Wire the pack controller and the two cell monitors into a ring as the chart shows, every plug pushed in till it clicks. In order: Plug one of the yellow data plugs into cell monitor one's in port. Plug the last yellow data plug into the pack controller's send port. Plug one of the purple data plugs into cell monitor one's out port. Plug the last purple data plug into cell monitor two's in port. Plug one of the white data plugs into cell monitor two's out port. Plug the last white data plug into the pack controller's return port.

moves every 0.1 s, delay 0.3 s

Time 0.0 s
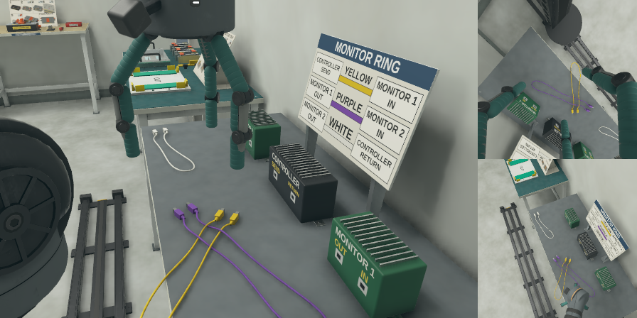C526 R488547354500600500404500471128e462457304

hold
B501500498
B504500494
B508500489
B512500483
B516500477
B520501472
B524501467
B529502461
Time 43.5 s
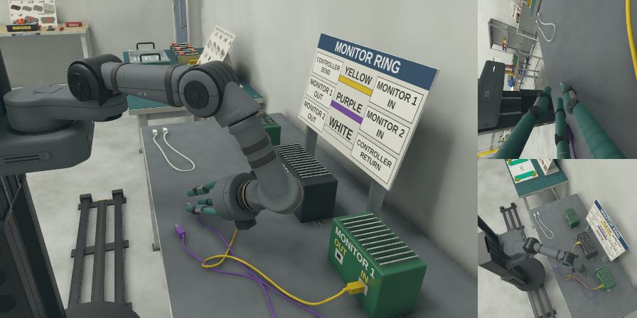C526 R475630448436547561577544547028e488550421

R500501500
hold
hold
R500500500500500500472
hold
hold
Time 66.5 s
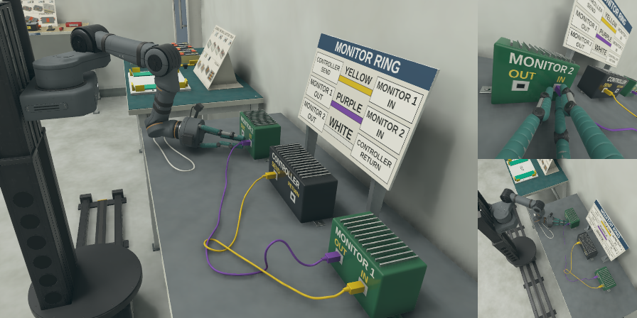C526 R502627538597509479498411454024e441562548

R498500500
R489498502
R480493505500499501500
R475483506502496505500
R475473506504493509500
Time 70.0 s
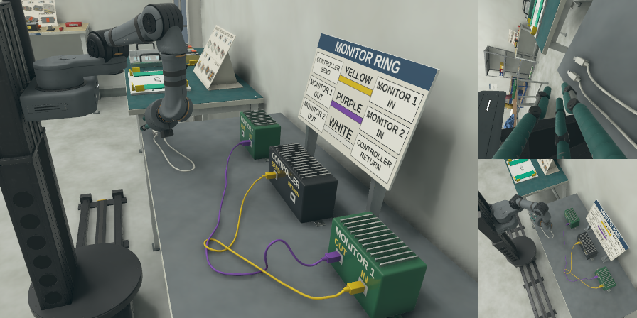C526 R418623566450547573584544530028e449530517

R513512517500502500500
R512514515
R507516510500501499500
R502517506
R501511502
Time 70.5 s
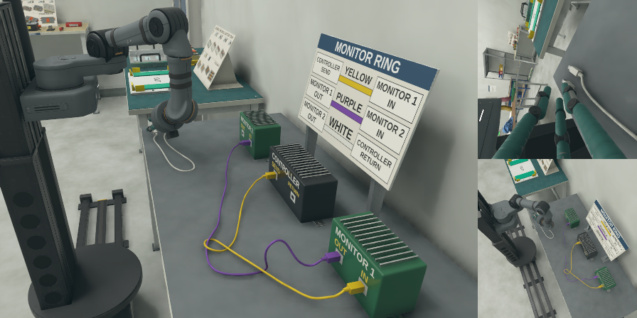C526 R423628573451547573585545529028e453535523

hold
R500500500
R500500500500500500472
R500500500500500500500
hold
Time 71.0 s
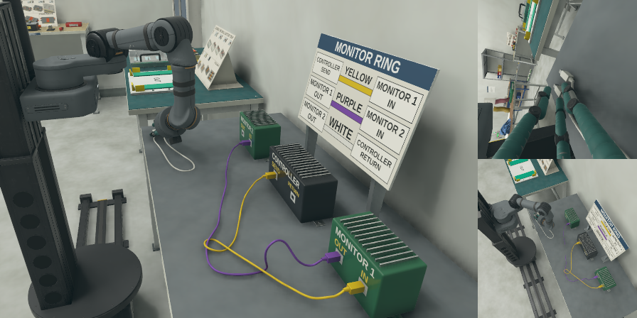C526 R424632574451547574585544528028e454539523

hold
hold
hold
hold
hold
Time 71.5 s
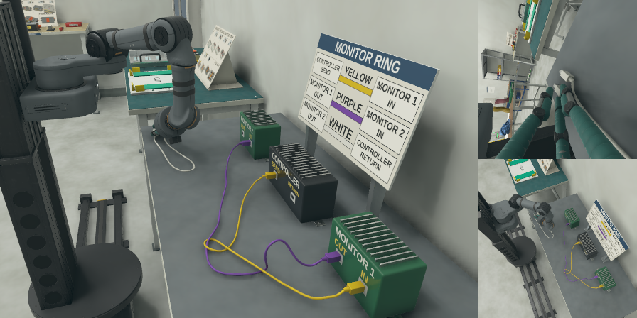C526 R424632574451547574585544528017e454539523

hold
hold
R501489500499502497500
R501478500497505494500
R503472500495508491500
R507471499495510488500
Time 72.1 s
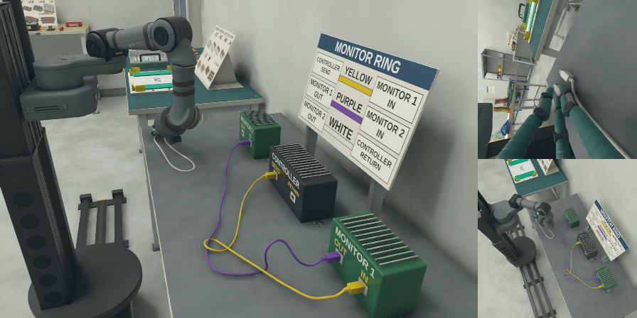C526 R424632574452547574586543528017e453536523

R514478496495512485500
R519489493494514484500
R522497491493514483500
R524500490492515482500
R525501490492515482500
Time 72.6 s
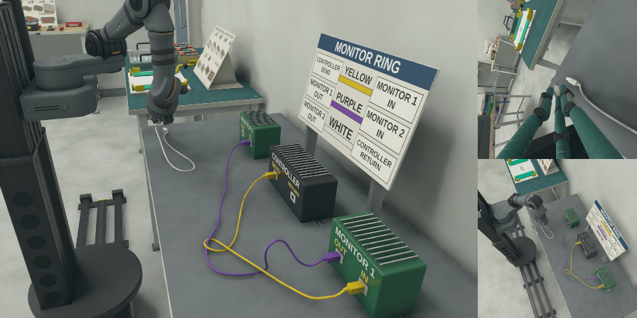C526 R429619573480563575597523507017e435512524

R525502490492515482500e466493512
R526501490492515481500e466498515
R526500490492516481500e468501515
R526500489491516481500e472505515
R526500489491516481500e478509512
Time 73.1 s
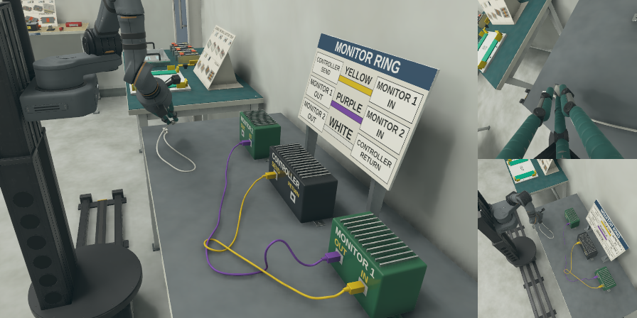C526 R443619568524573564597488478017e417507529

R526500490492516481500
R526500489492516481500
R526499488491516481500
R525498488491516482500
R524499488492516482500
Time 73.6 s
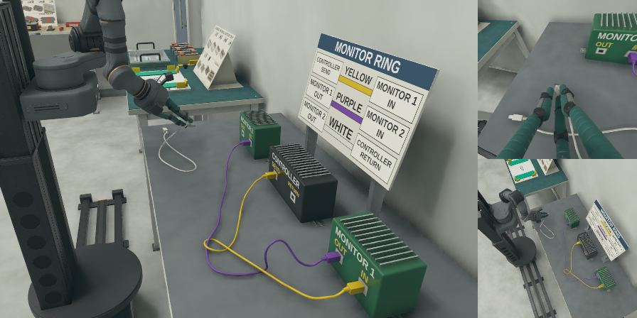C526 R457619562565564541576452456017e407514535

R523499488492516481500
R522498488491517480500
R521499488492516481500
R522504491492515482500e524552536
R522510496493513484500e525553538
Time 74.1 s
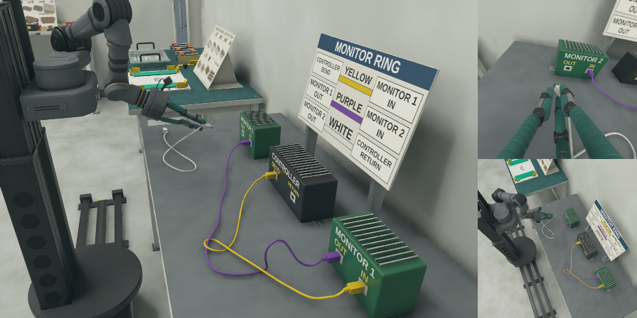C526 R470619555591541509539424449017e412533545

R522517501496510488500
R521518506498507492500
R520513507499504496500
R519507508500501498500
R512503506
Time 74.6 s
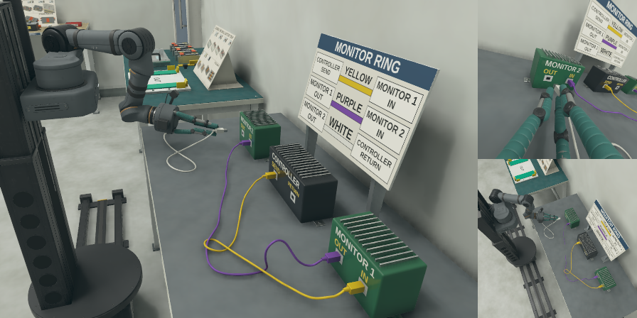C526 R481624552598513483504411454017e422558562

R504500503
hold
R500500501500500500500
hold
hold
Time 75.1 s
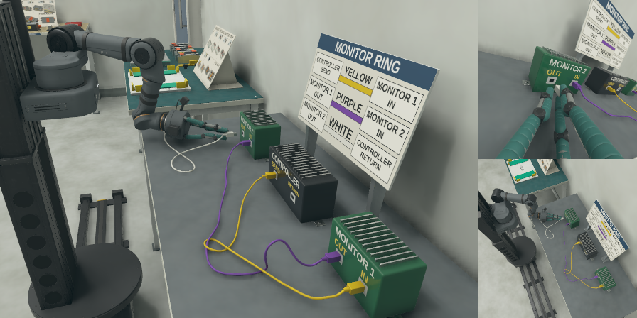C526 R488626554598510481501411455017e425561566

R506500502
R511501503499500500500
R511501503
R508500503
R504499502
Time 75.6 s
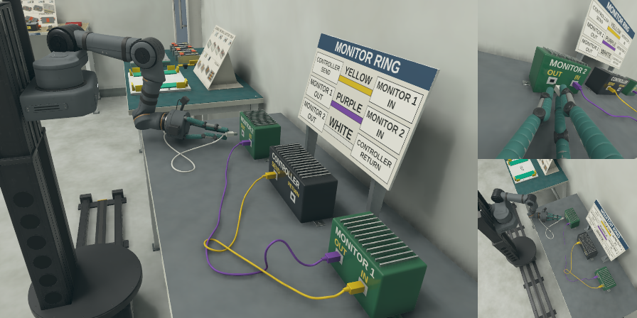C526 R490627555598510481501410455017e427561567

hold
hold
R501500500
R503500500
R504500501
